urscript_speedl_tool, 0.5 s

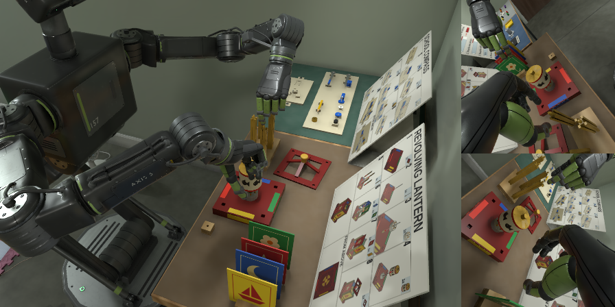R 25 575 569, 34 93 -16, 42 0 91, 46, tips 15 17 125, 23 77 125, 6 78 126, -10 40 66, -21 39 59. L 81 573 821, 0 100 -1, 38 1 93, 20, tips 15 -22 124, 15 -71 126, 6 -43 74, -10 -40 66, -21 -39 59. Base. Camera 1540, -2 65 76, 100 2 0

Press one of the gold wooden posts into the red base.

speedl(in_tool([-0.044, -0.106, 0.026, -0.03, 0.08, -0.05]), a=5) # right
rq_move(170) # right
set_thumb([0.000, 0.021, 0.000]) # right
set_index([0.000, -0.024, 0.002]) # right
set_middle([0.000, -0.023, 0.000]) # right
set_ring([0.000, 0.001, 0.001]) # right
set_little([0.000, 0.000, 0.000]) # right
speedl(in_tool([0.000, -0.001, 0.000, 0.00, 0.00, 0.00]), a=5) # left
rq_move(202) # left
set_thumb([0.000, 0.000, 0.000]) # left
set_index([0.000, 0.000, 0.000]) # left
set_middle([0.000, 0.000, 0.000]) # left
set_ring([0.000, 0.000, 0.000]) # left
set_little([0.000, 0.000, 0.000]) # left
set_base([0.000, 0.000, 0.000])
